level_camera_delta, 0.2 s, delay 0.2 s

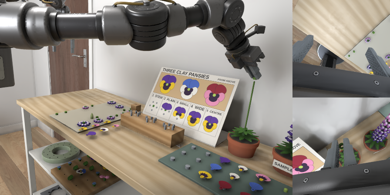R 390 94 737, 68 68 28, 38 0 -92, 10. L -481 83 1257, 0 100 0, 97 0 -26, 110. Base. Camera 399, 2 26 97, 100 -6 0

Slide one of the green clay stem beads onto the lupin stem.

R499512500500500500497 L500500500 B500500500
